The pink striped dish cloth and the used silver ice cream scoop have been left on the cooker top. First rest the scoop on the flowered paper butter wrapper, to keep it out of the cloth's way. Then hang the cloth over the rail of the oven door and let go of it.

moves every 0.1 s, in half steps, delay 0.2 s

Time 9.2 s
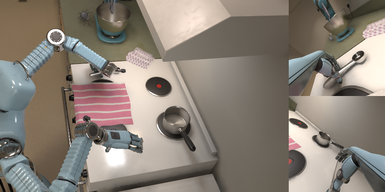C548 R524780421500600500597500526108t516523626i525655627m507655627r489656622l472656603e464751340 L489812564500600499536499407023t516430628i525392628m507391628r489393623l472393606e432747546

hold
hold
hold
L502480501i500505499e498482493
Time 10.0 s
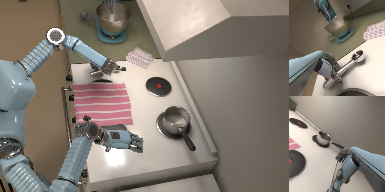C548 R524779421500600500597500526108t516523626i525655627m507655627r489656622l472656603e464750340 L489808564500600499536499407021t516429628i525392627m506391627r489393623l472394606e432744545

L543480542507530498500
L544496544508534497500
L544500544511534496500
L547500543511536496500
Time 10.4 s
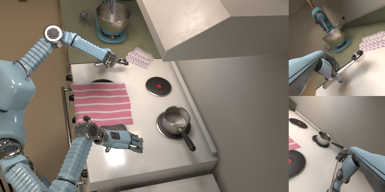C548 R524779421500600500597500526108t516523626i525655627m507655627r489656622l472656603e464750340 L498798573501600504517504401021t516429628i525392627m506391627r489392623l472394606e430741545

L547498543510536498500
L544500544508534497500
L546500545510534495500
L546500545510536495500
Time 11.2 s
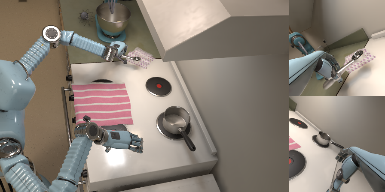C548 R524780421500600500597500526108t516523626i525655627m507655627r489656622l472656603e464750340 L517798591508599514469516406021t516429628i525392627m506391627r489392623l472394606e426746549

L546500545508536497500
L547502546508534497500
L549506547508532497500e525526495
L549514547507524495500e540532487
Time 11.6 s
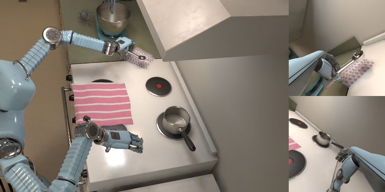C548 R524780421500600500597500526108t516523626i525655627m507655627r489656622l472656603e464750340 L527798601513598518446522419021t516429628i525392627m506391627r489392623l472394606e425750551

L547518546504514495500
L538520538503506497500
L529516528
L514508515
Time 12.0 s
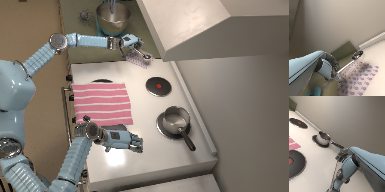C548 R524780421500600500597500526108t516523626i525655627m507655627r489656622l472656603e464750340 L539801613518597519432526432021t516429628i525392627m506391627r489392623l472394606e437761547

L505504504
L502500501
hold
hold
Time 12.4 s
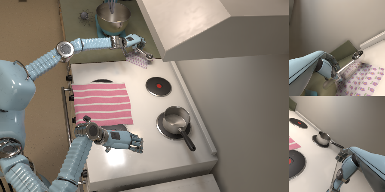C548 R524779421500600500597500526108t516523626i525655627m507655627r489656622l472656603e464750340 L542803615519596519432527432021t516429628i525392627m506391627r489392623l472394606e441764545

L497510500
L496522499
L496528499
L496528499
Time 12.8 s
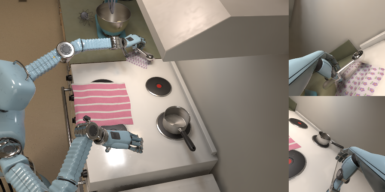C548 R524780421500600500597500526108t516523626i525655627m507655627r489656622l472656603e464750340 L542804615519596519432527432021t516429628i525392627m506391627r489392623l472394606e441765545

L493524499
L493520499
L496512499
hold
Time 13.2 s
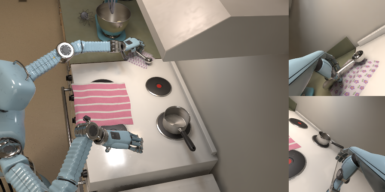C548 R524780421500600500597500526108t516523626i525655627m507655627r489656622l472656603e464750340 L541810615519596520432527432021t516429628i525392627m506391627r489392623l472394606e440767546

L500504500
hold
hold
Lm500503499
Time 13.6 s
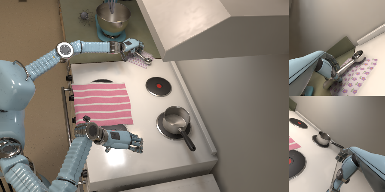C548 R524780421500600500597500526108t516523626i525655627m507655627r489656622l472656603e464750340 L540811615519596519432527432020t516428628i525392627m506391627r489392623l472394606e439767547

Lt500498500i500501500m500499500r500498500l500496501
L500502500t500504501i500494500m500494500r500494500l500490501
L500500500t500511500i500489500m500491500r500493501l500485500
Lt500512499i500489500m500491500r500493500l500488499
L500498500t501513498r500492500
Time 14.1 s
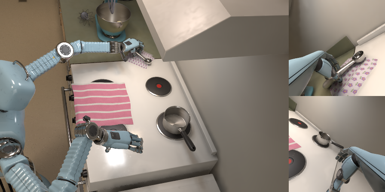C548 R524780421500600500597500526108t516523626i525655627m507655627r489656622l472656603e464750340 L540811615519596519432527432022t516428628i525391628m506389627r489390623l472390607e439767547

L500494500t500513497i500498500m500498500r500495499
L500482500t501502497
L498454499t500499500
L498436490500502500500
